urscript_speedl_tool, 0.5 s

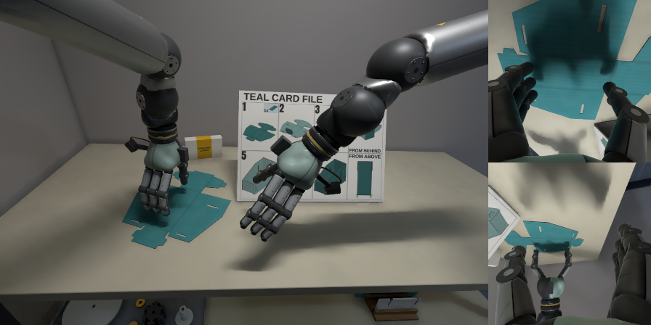R 45 292 345, -57 82 3, -7 0 -100, 126, tips 0 -75 145, 23 74 147, 0 74 147, -23 74 147. L -161 358 436, 0 100 0, 29 0 96, 99, tips 0 60 146, 23 -57 147, 0 -57 147, -23 -57 147. Base. Camera 409, 3 52 86, 100 -6 0

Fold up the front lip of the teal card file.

speedl(in_tool([0.000, 0.000, 0.000, 0.00, 0.00, 0.00]), a=5) # right
rq_move(0) # right
set_thumb([0.000, 0.000, 0.000]) # right
set_index([0.000, 0.000, 0.000]) # right
set_middle([0.000, 0.000, 0.000]) # right
set_ring([0.000, 0.000, 0.000]) # right
speedl(in_tool([-0.005, 0.002, 0.028, 0.00, 0.00, 0.00]), a=5) # left
rq_move(54) # left
set_thumb([0.000, 0.001, 0.000]) # left
set_index([0.000, 0.001, 0.000]) # left
set_middle([0.000, 0.001, 0.000]) # left
set_ring([0.000, 0.001, 0.000]) # left
set_base([0.000, 0.000, 0.000])
